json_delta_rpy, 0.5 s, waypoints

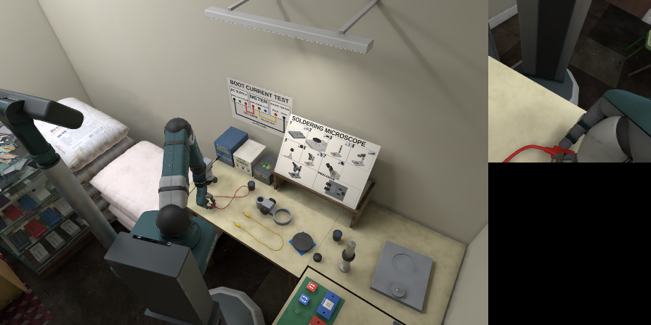R 432 82 843, 25 -39 -89, -85 35 -39, 1, tips 15 35 124, 16 57 126, 7 45 62. Base. Camera -416 -466 2156, 64 26 -72, 28 -96 -9

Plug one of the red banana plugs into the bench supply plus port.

{"arm": {"position": {"x": 2.3, "y": -13.5, "z": -1.3}, "rotation": {"roll": -0.8, "pitch": 1.8, "yaw": -2.9}, "grip": 0.00, "thumb": {"thumb_x": 1.6, "thumb_y": 9.7, "thumb_z": -3.3}, "index": {"index_x": 1.3, "index_y": -9.1, "index_z": -3.0}, "middle": {"middle_x": 0.0, "middle_y": 0.1, "middle_z": 0.0}}, "base": {"forward": -0.1, "left": 0.0, "turn_left": 0.0}}
